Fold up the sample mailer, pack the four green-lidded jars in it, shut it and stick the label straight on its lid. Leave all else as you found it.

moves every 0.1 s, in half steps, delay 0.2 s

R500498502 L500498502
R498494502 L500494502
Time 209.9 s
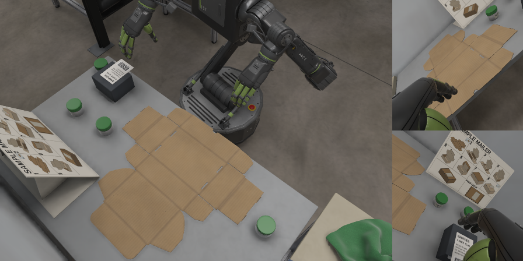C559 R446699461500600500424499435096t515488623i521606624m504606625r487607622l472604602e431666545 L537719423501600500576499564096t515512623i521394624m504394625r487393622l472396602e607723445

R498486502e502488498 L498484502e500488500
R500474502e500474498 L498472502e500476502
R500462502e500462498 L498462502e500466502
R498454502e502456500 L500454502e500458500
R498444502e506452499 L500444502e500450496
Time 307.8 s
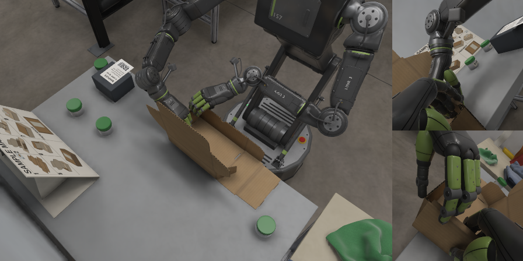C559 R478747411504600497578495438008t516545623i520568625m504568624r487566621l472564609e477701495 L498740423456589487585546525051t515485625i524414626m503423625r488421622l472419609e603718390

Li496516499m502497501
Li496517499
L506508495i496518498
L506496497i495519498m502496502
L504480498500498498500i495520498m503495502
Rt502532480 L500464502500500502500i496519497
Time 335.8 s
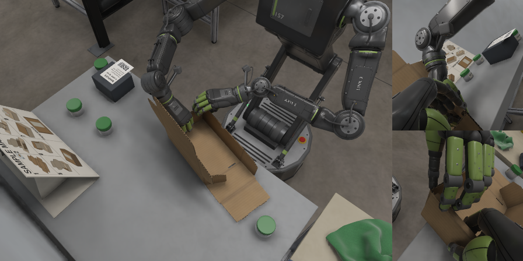C559 R479748411494599511578512438002t521549622i520568625m504564623r487560621l473563609e477697489 L500737421448585495585552506049t515485625i521422625m504420625r488421622l472419609e611714384

R501510506t495505498i501492499m500500501
R502502504502500500500t496503499i501493499
Rt497503499i501494499
Rt497502499m501500500
Rt498502499i501495499
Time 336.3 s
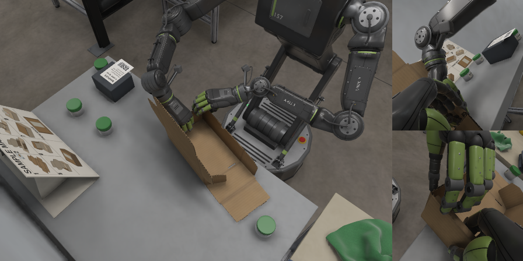C559 R479748411495599511577511437005t519547623i520568626m504565625r488560622l473563609e477698490 L500737421449586495585552506048t515485625i521422625m504421625r488421622l472419609e611714384

R500504502500498500500t498501499r500501500
Rt499501500 L504558498
Ri500496499m499501500 Lm501522499
Ri500497500
Rt500501499i500499500m501500500
Rt500500499i500501500m501500500l500501500
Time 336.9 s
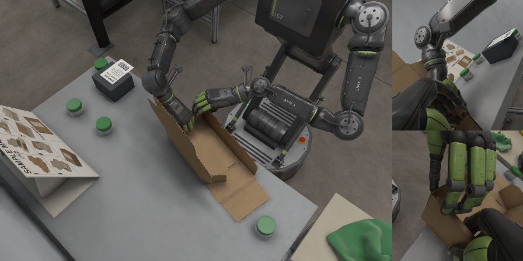C559 R480748411494599510577511438007t518545623i520568625m504566625r488561622l473563609e477698491 L500737421449586495586552506048t515485625i521422625m504421625r488421622l472419609e611714384

Rt500497500i500503500m501502500r500503500l500503500
Rt500495500i500505500m500505500r500505500l500505500
Rt499484501i500506500m500506500r500506500l500507500
Rt498485501i501505499m499503500l500505500
Rt498488501i501499500m499498501
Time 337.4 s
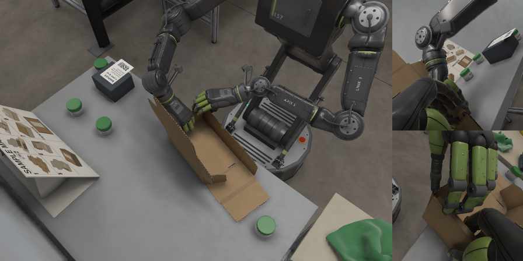C559 R480748411494599511578511438018t518539623i520574626m505570625r488566622l473568610e477698491 L500737421449586495585552506048t515485625i521422625m504421625r488421622l472419609e611714384

R496498498500502498500t498493501i500495500r500502500 Lm500522497
R500482496491510495500i500493500m500498500
R504466496485518494500t499497500i500496500l500501500
R504456498485524494500
R504454498489528495500t500498500m500501500r500501500l500502500 Lm501521498
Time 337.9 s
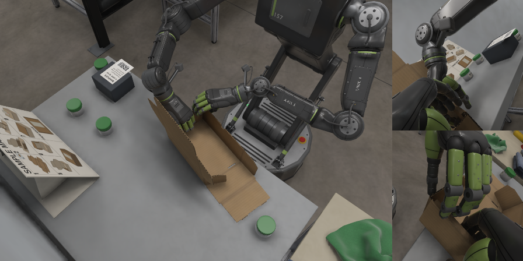C559 R481744411498600505573505432029t515525625i521570625m504569625r488569622l473571610e475699495 L500737421449586495585552506048t515485625i521422625m503422625r488421622l472419609e611714384

R502456496494530497500l500501500
R500458496498530498500t500498500i500501500m500502500r500502500l500502500
R498470502502530500500
R499484508502532500500t500498500i500502500m500502500r500502500l500502500
R497492510500532498500
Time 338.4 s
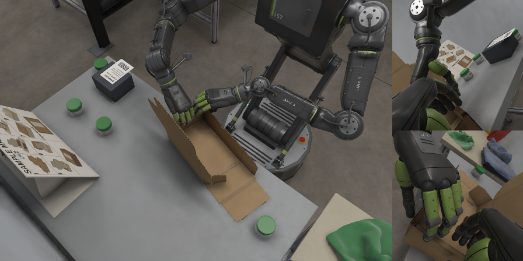C559 R482732411500600500552500414033t515523625i521570626m504570625r488571622l473573610e473697503 L500737421449586495585552506048t515485625i521422625m504422625r488421622l472419609e611714384

R495494513500530500500t500498500i500502500m500502500r500502500l500502500e493494531 Lm502521498
R497496512502530500500e493494529
R497496510500528500500
R496500504500518500500 Lm500521499
hold
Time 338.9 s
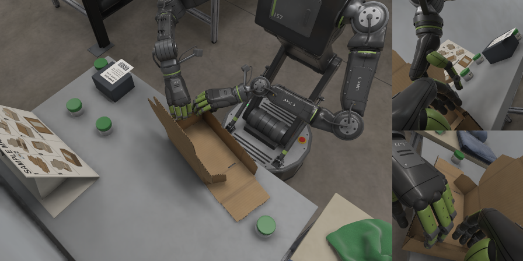C559 R482730414500600500525500403037t515521624i521573626m504573625r488573622l473575610e471696511 L500737421449586495585552506048t515485625i521422625m505421625r488421622l472419609e611714384

R498502498
Lm500521498
hold
R496510498502502500500
R496518498
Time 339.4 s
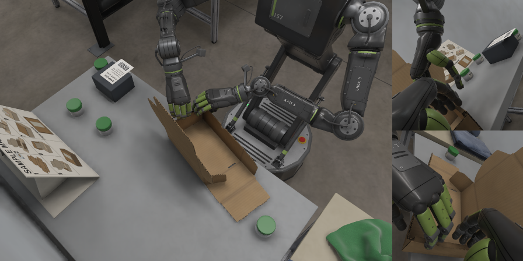C559 R482730415500600500522500402037t515521624i521573626m504573625r488573622l473575610e471696511 L500737421449586495585552506048t515485625i521422625m504421625r488421622l472419609e611714384

R498520496500502500500
R496516496
R496518500
R496522500
R496528500504500498500m500503502
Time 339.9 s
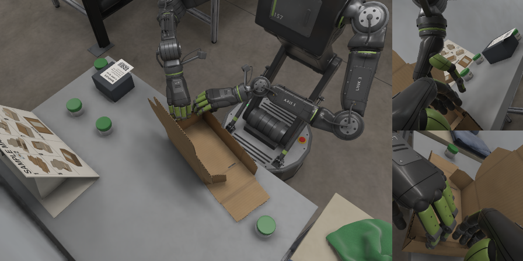C559 R482732414500600499521499402036t515521624i521573626m504571624r488573622l473576610e472698511 L500737421449586495585552506048t515485625i521422625m504420625r488421622l472419609e611714384

R496532502m500504503
R496534504m500506505 Lm501522497
R494538505
R495538507m499508506
R495538507m499509506r499502500
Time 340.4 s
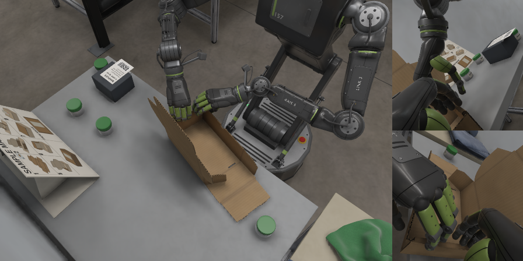C559 R482733413500600496521497402035t515521624i521573626m504568622r488572621l473576610e472698511 L500737421449586495585552506049t515485625i521422625m504420625r488421622l472419609e611714384

Rm499511507 Lm500523497
Rm499512507r499503501
Rm499513508r500502501
Rm499515508 Lm501524496
R493536509t500499500i500501500m499517508r500503500l500501500 L502550496
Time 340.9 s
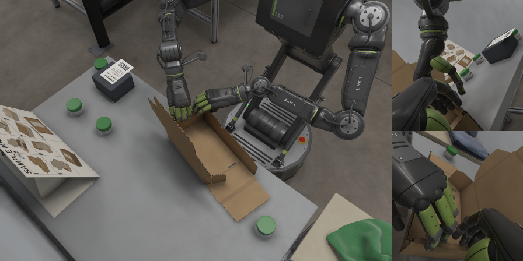C559 R482733413499600496521496402035t515521624i521573626m504568622r487573622l473576610e472699512 L500737421449586495585552506049t515485625i521422625m504420625r488421622l472419609e611714384

R493522509510502497500m499519508r500501500 L502516500504500481500
R493508509510504497500t500498500i500502500m499520508r500501500l500502500 L506478499504502481500t500501500i500499500m501523496r500499500l500499500
R495494507508506499500m499520506 L515454486506504483500e494446462
R501484506508506499500 L525438465507504489500t500503500i500497500m500490502r500497500l500497500e513432452
R504486504m499512501 L538456442507506489500m499482503
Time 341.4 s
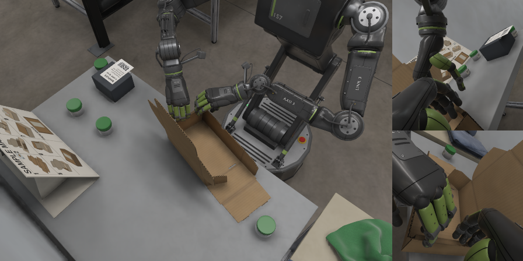C559 R481731415500600498518498402042t515519624i521574626m504579628r487576622l473577610e471697512 L502732420456590497590544506038t515485625i521421625m505442622r488420622l472419609e610708379

R510490495t500495500i500505500m500505499r500504500l500505500 L546468425507508489500m499482503
R529490467500504500500t500491500i500509500m501499497r500508500l500506500 L550474418507508487500t500503500i500497500m499486501r500497500l500498500
R548490437500510500500t500488500i500512500m501499496r500512500l500510499 L550476418509508487500t500503500i500497500m500490500r500497500l500497500
R554500424500512500500t500489500i500510500r500511500l500510499 L548478419509508487500t500504500i500496500m500493500r500496500l500496500
R551516428500510502500t500494500r500506500l500507499 L548480419509504487500t500504500i500496500m500495500r500496500l500496500
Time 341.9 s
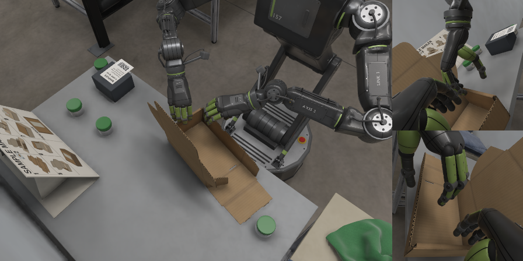C559 R487728408501600500514500401060t515511625i521583626m504589627r487584622l473584609e472697504 L514724400467594505594533502056t515489625i521417625m504418625r488416622l472415609e624689368

R539542448500508502500t500496500i500504500m500502500r500504500l500504499 L549490427511492489500t500504500i500496500m500496500l501499501e550454493
R527568467498506500500 L549502434513480489500t500505500i500496500m500495500r500496500l501500500
R513586487498504500500 L550508438513474487500l500498500
R504590500 L550510438513472487500t500504500i500496500m500496500r500496500l499495498
R500568504 L548510439513472489500l500496499
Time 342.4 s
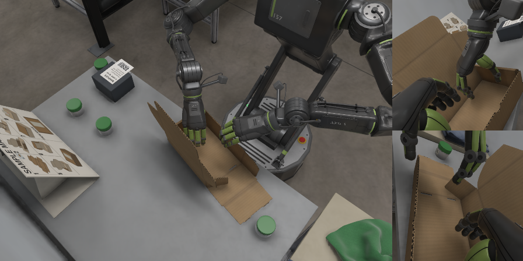C559 R496743394501600501507501400072t515503625i521590626m504591626r487591622l473592608e480704492 L528723380477596513597521515069t515495625i521411625m504411625r488411622l473411609e639678366

R500540502 L548510439511472487500t500504500i500496500m500496500r500496500l500496499
R500530502 L550510436511472487500
R501538506 L544510441511474489500l500498499
R499540508m500504501 L526508463507484493500
Rt501501500m500506500 L505502485
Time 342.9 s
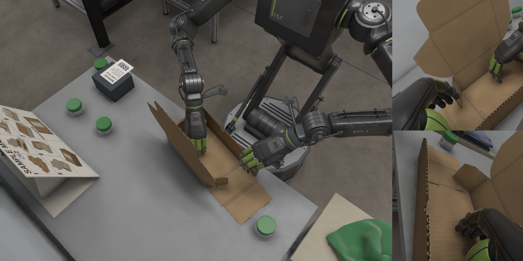C559 R496751393500600498506498400071t514502624i521589626m504587625r487591622l473593608e482708493 L542726363484597519591507542079t515500625i522407625m504406625r487406622l473406608e648676368

Ri500503499m500507501 L496500496500500498500
R499540510m500508501
hold
Rt501503501i500503500
Rm500507502
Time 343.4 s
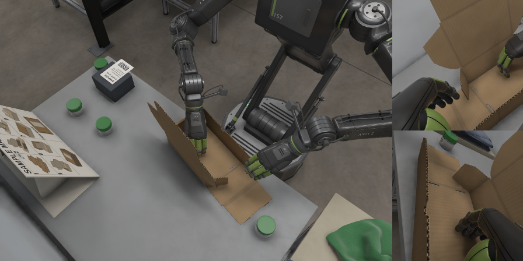C559 R496751393500600498507498400073t514501624i521590625m504589624r487591622l473593608e482708492 L543726361484597519590506544079t515500625i521407625m504406625r487406622l473407608e648676369

Rm500508502
Rt502504501i500502500 L492502499
Rm499508502
Rm499509502
hold
Rm499510502
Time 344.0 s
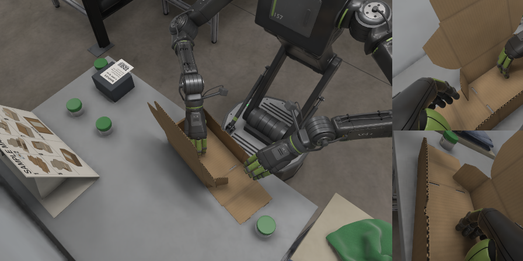C559 R496751393500600499507499400074t514502624i521592625m504589624r487591622l473593608e482708492 L542727361485597519590506544079t515500625i522407625m504406625r487406622l473407608e648676368

R499540514504498498500t502505500 L500500502500498500500
R502536522504494498500i500499500m499511502e498506516 L508500517500494500500
R507534527504492498500e494504521 L513500533500492500500
R511534531504490498500m501508502 L518502538500490500500e521492506
R513536533504488498500t502498501m502505502 L518500538500490500500
R516536535506488497500t502494501m503501501 L518498538500490500500
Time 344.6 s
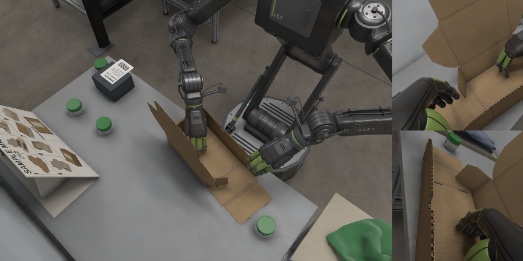C559 R496751396500600498512498401069t514510624i521591625m501597625r487591622l473593608e480707495 L545727367483597518587506549079t515500625i522407625m504406625r487406622l473407608e652675369

R516536537506488497500t504490501m503497501 L518500540502490498500
R514536539506488497500t506485501m503493501 L518500540502490498500
R514536541506488497500t508482501m503491501 L516500541500490500500
R512536541506488497500t509479500m503489500 L517500543500490500500
R510536537506490497500t509479499m502489500 L514500537500490498500
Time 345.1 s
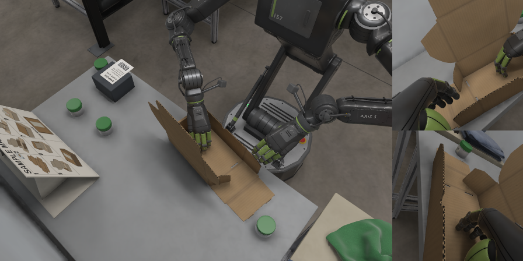C559 R499751400499600498522498403066t512514624i521591625m504599626r487591622l473593608e479707499 L551727377481597517582506557079t515500625i522407625m504406625r487406622l473407608e656676371

R507536529t509479498m501490500 L508498519
Rt508481498m500493500 L501498508
R500534520m500494501
Rt497509501i500496500m500496501
Rt496523502i500491501m499494501
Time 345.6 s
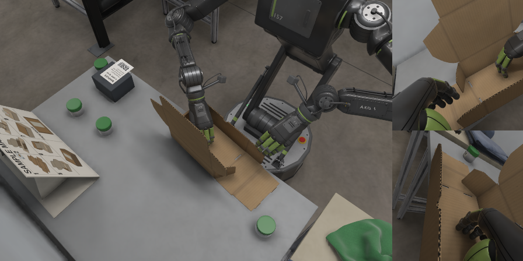C559 R501752403500600497526497404086t520492623i521592625m505594624r487591622l473593608e478707502 L553727382481597516579506561079t515500625i522407625m504406625r487406622l473407608e657676372

Rt497534501i500485501m500491501
R499532514t498538499i500484500
Rt498534499 L498500500
Rt499527498i500490500m500494500
Rt499516499i500499500m500496500
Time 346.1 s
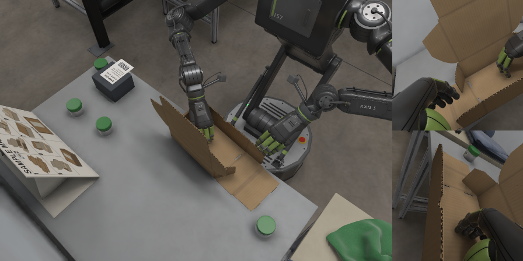C559 R501751405500600499526499403063t517507625i521582625m504589625r487591622l473593608e478707501 L553727382481597516579506561079t515500625i522407625m504406625r487406622l473407608e657676372

Rt499508499i500504500m500498500
Rt499501500i500506501m500501501
Rt499498500i500508501 L495510474504490502500
Rt499497501m500502501 L492522441511478505500
Rt499496500i500509500 L492528420515472508500
Rt499495500i500510500 L491530416515470508500
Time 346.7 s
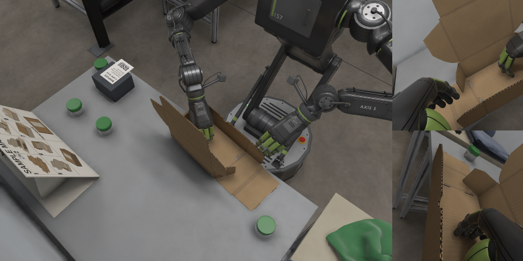C559 R501751405501600499526499404058t516511624i521579625m504587625r487591622l473593608e478707501 L553728378479596517576505565079t515500625i522407625m504406625r487406622l473407608e657677372

Rt499494500 L491546435513474505500
L492564461508484503500
L483556494504490504500
Ri500510500m500504500 L468534523505490506500e474526497
Rt499494500 L457518527505492506500e465524494
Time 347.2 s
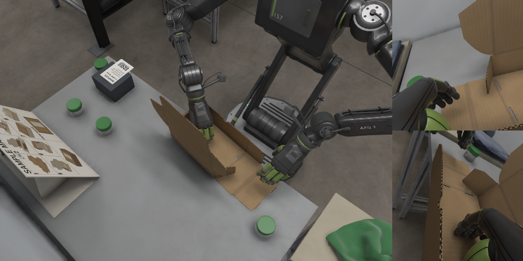C559 R501751404501600499526499404058t516510624i521580625m504587625r487591622l473593608e478707501 L550741363470593522560500580079t515500625i521407625m504406625r487406622l473407608e655683372

L453512513502494504500e461524494
L447506497500500502500e457520492
L442502488500510502500e451508489
Rm500501501 L441502494500520500500
L443502508500526500500
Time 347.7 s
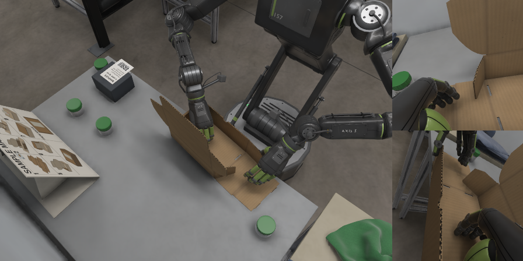C559 R501751404501600499526499404060t516510624i521581625m504589625r487591622l473593608e478707501 L538745366465591524557500582080t514501624i521407625m504406625r487406622l473407608e644688370

L446502526500526500500
L452502537500522500500t502498500
L452502545500516500500t503498500
L455500551t504502500i500497500m500497500r500497500l499496498
L453500551t504515498i500489499m500486499r500485499l499487494
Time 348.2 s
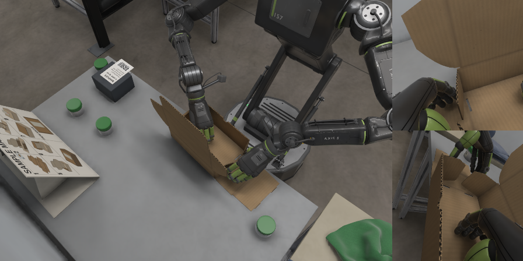C559 R501751404501600499526499404063t516508624i521584625m504588625r487591622l473593608e478707501 L525745371472591531574500567078t513499624i521407625m504406625r487406622l473407608e631689368

L453500547t505519496i500485497m500486499e454516505
L467502532t503518495i500483495e466508504
Lt501504499i500498499m501503500r500503500l499499499
L516500482496498502500t499491503i500510503m501511501r500513501l500510505
L543498453492500503500t499489503i500512503r500511500l500510505
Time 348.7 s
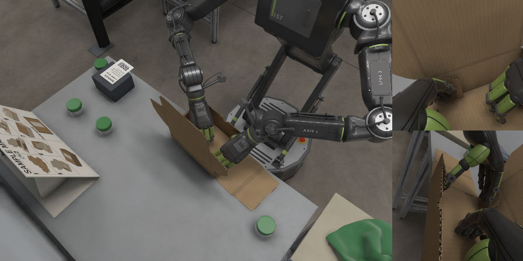C559 R501751404501600499526499404064t516509624i521586625m504589625r487591622l473593608e478707501 L515745382472591531575500566096t516516621i521390622m504393625r487392621l473396602e622692369

L560494435486500503500t498490502m500513501r500512500l500509504
L564492435479498506500t499492500i500513500m500512500r500511500
L566496455475498509500t500488500i500512500m500504500r500505500l500504501
L564500481473498509500t500489500i500510500m500505500r500505500l500503501
L562502501471496511500i500502500m500504499r500503500l500502500
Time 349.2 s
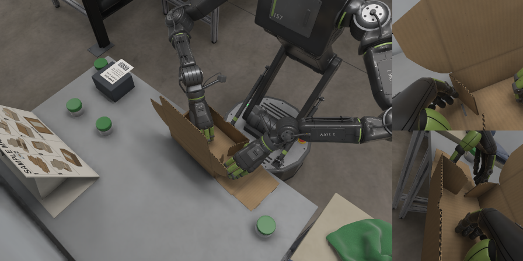C559 R501751404501600499526499404064t516509624i521586625m504588625r487591622l473593608e478707501 L528744368468593519574512566076t515501624i521409625m504412626r488411622l473409609e640689370

L562504512471496513500t500499500i500501500m500501500r500501500e571512527
L564508515471496513500t500495500i500504500m500501500r500502500l500501500
L562510518471498513500t500499500i500501500r500501500
L557524526471496513500t500495500i500503500m500503500
L554540537473496515500t500501500i500499500m500501500r500501500
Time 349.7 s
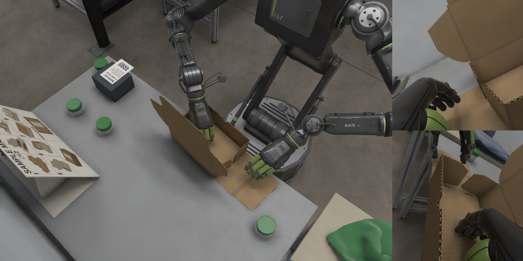C559 R501751404501600499526499404064t516509624i521587625m504589625r487591622l473593608e478707501 L546745369456590492568539562061t515491625i521416625m504414626r488414622l473412609e659693378

L553552545474496517500t500501500
L551554545474496517500e528536541
L536538534481496514500
L512516515
L498504502
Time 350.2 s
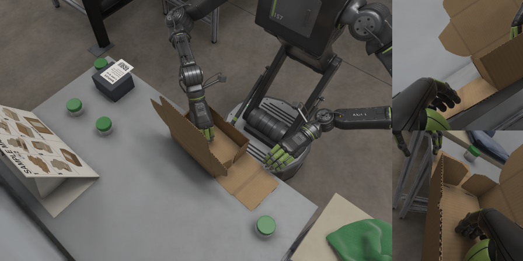C559 R501751404500600499526499404064t516509624i521587625m504589625r487591622l473593608e478707501 L561755378444577469558563552060t515491625i521416625m504416626r488415622l473413609e669701389

hold
hold
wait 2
L496502496
hold
hold
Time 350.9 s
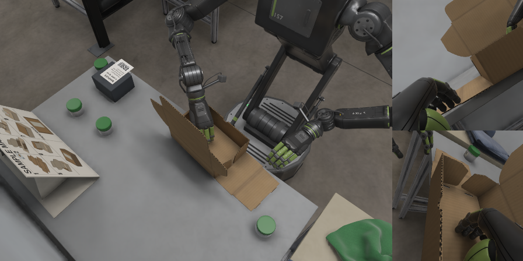C559 R501751404500600499526499404064t516509624i521587625m504589625r487591622l473593608e478707501 L561756379443576468557565551061t515491625i521416625m504416626r488415622l473413609e669701389

hold
R497532512 L490462477504502498500t500495500i500505500m500505500r500505500l500505500
R497528512 L481424452506502495500t500489500i500511500m500511500r500511500l500511500
R497524510 L480410444508502495500t500489500i500512500m500512500r500512500l500511500
R497520510 L476414444508502497500t500496500i500502500m500501500r500506500l500505500
L462440442506502497500t501483497i500508499m500504499r500505500l500505500
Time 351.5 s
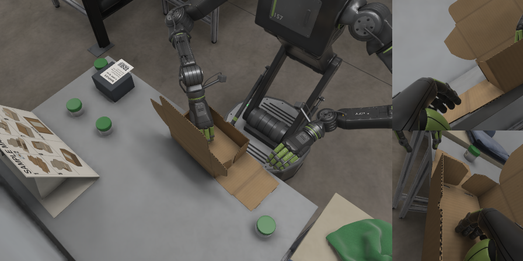C559 R501751404500600499526499404064t516509624i521587625m504589625r487591622l473593608e478707501 L559746372444578471559562552046t515484625i521423625m504423626r488423622l473421609e670693385

L445470437t500497500i500505500m500506500r500505500e461500474
L431492435502500500500t500497500m500505500r500505500
L423506434t499500501i500504500m500505500r500505500l500504500
L419512436i501504500m500505500l500504500
L419512436t500496500i501505500m500505500r500504500l500505500
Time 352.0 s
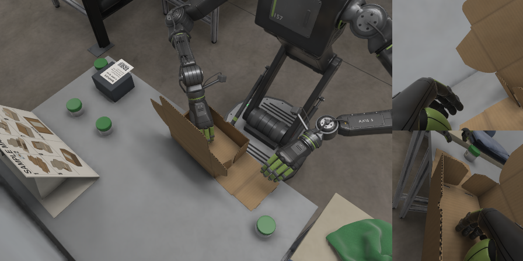C559 R501751404500600499526499404065t516509624i521590625m504589625r487591622l473593608e478707501 L545736355445580475561558554030t515475624i520431625m504430626r488431622l473427609e659693378

L421512436502498500500i500501500m500502500l500504500e417516479
L425516437t501490498i499505499m500502499r500503500l500504500
L441536452t500497500i500502500m499502500
L463558472t500494498i500504499m500503499r500501500
L485552488500500498500t499503500i500499500m500499500
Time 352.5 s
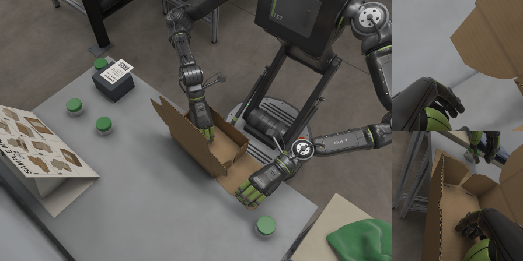C559 R501751404501600499526499404066t516509624i521590625m504589625r487591622l473593608e478707501 L524740337446580476561558555016t516468624i521437625m504436625r488437622l473434609e637700374

L500534500t500494498i500503499m500502499
L505522506t500504502i500497501m500499501
L505518508t500497500i500501500m500501500
L511510513t501491498i500505499m500503500
L522504520t500503500i500499500m500501500
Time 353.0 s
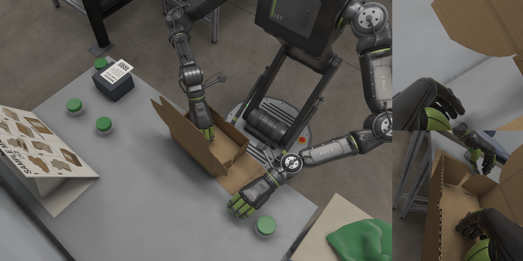C559 R501751404500600499526499404066t516509624i521590625m504589625r487591622l473593608e478707501 L521751334446581476561557555014t515466624i521438625m504437625r488437622l473435609e634706377

L526498521t500506502
L526498521t499508502i500496501m500498500
L527500523e529496505
L529502525t500506501e531494505
L527502525t500508501e531496505
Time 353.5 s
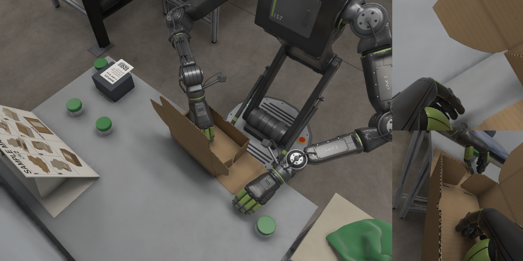C559 R501751404501600499527499404067t515507624i521590625m505588624r487591622l473593608e478707501 L527752339446580475561558555011t515464623i521437625m504438625r488437622l473435609e642706379

L525494524t500509502
L510460517
L499426514t502514502i500495500m500495500r500495500l500495500
L519432532500502502500t503513501
L551456549500502502500t501506500i500494500m500495500r500494500l500494500
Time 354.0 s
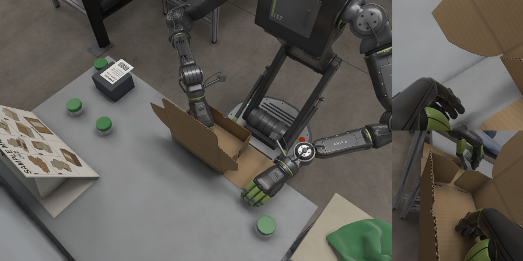C559 R501751404501600499527499404070t514503624i521590625m505587624r487591622l473593608e478707502 L533746344446580475561558555018t514470624i521437625m504437625r488437622l473435609e648701377

L569472561502504502500t500503499i500494500m500494500r500493500l500493500e572462515
L573478567502504504500i500494500m500494500r500494500l500494500e575458520
L574482569502504504500t499505499i500492500m500491500r500492500l500492500
L572486569502504504500t499504500m500494500
L563504566500502502500t500507500i500493500m500493500r500493500l500493500
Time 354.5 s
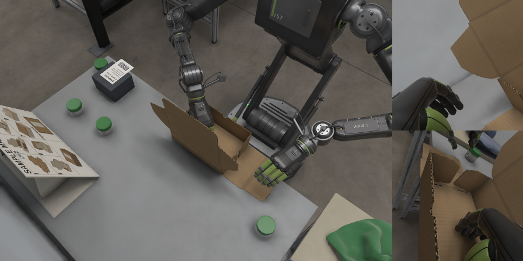C559 R501751405501600499527499404070t514503624i521590625m505587624r487591622l473593608e478707502 L549736359443579478560559554038t516480624i521427625m504427625r488427622l473425610e667690382

L551528563496500500500i500495500r500495500
R495522507 L539556560492498501500t500505500i500495500m500495500r500495500l500495500
R495526507 L528578557490494499500t500505500i500496500m500496500r500495500l500496500e500546520
R495530507 L524586556490494499500i500497500
R495534509 L522582554490496499500t500502500r500498500
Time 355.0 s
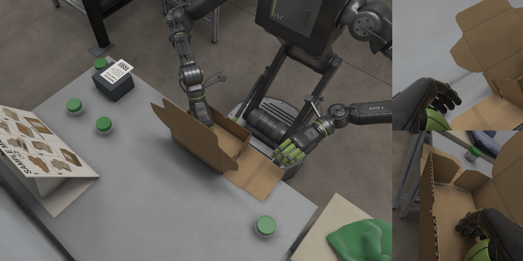C559 R501751405501600499527499404070t514503624i521590625m505587624r487591622l473593608e478707502 L564743376442577474559562552055t515488624i521418625m504418625r488418622l473415610e675691388

R495534509 L513552533494496499500
L501516510
hold
hold
hold
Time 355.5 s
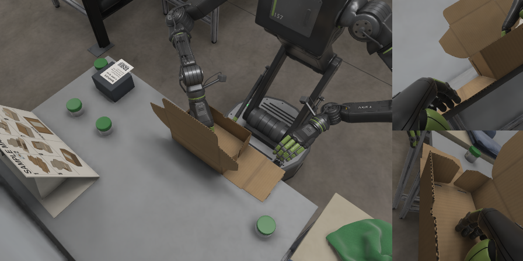C559 R501751404501600498527498404071t514503624i521589625m505587624r487591622l473593608e478707501 L568756386443575467557565551060t515491624i521416625m504416625r488415622l473413610e674700393

hold
L496500496
hold
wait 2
L485526506492490505500
L471550515485480510500
